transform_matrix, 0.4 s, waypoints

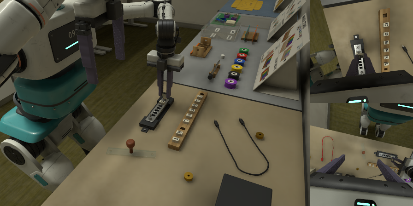R 346 -137 329, 0 0 -100, 0 100 0, 128. L 402 164 77, 0 0 -100, 100 -7 0, 21. Base. Camera 661 -628 613, -29 77 -57, 94 35 0
right matrix: -1.000 0.000 0.000 0.346 0.000 1.000 0.001 -0.137 0.000 0.001 -1.000 0.329; gripper: 0.128
left matrix: 0.065 0.998 0.005 0.402 0.998 -0.065 -0.002 0.164 -0.001 0.005 -1.000 0.077; gripper: 0.021
base: 0.000 0.000 0.000

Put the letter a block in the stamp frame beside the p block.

right matrix: -1.000 0.000 0.000 0.347 0.000 1.000 0.002 -0.137 0.000 0.002 -1.000 0.329
left matrix: 0.068 0.998 0.004 0.387 0.998 -0.068 0.002 0.149 0.002 0.004 -1.000 0.059; gripper: 0.017
